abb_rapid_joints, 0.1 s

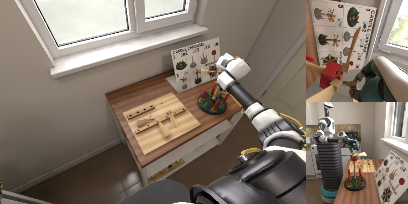R joints 6 57 76 10 -36 -19, 468 -729 1071, 13 -85 -52, 98 17 -4, 1, tips 16 35 124, 17 57 125, 7 45 63, -10 43 56, -22 42 51. Torso joints 461. Base. Head -28 49. Camera 60 -43 1560, 58 -31 -75, -47 -88 0
MoveAbsJ [5.7,56.6,76.2,10.0,-36.0,-18.7], vmax, fine, tool0;
g_MoveTo 1.2;
Set_thumb [16.1,34.8,124.3];
Set_index [16.8,57.1,125.4];
Set_middle [6.8,44.9,63.1];
Set_ring [-9.8,42.5,56.0];
Set_little [-22.1,41.7,51.1];
Set_torso [460.6];
Set_base [0.0,0.0,0.0];
Set_head [-27.9,48.7];

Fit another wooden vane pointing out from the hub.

MoveAbsJ [5.7,56.3,76.1,10.1,-36.1,-20.1], vmax, fine, tool0;
g_MoveTo 0.0;
Set_thumb [17.3,44.9,121.3];
Set_index [18.0,47.9,122.2];
Set_ring [-10.0,42.0,56.5];
Set_little [-21.8,41.7,51.1];
Set_base [0.0,-0.1,0.0];
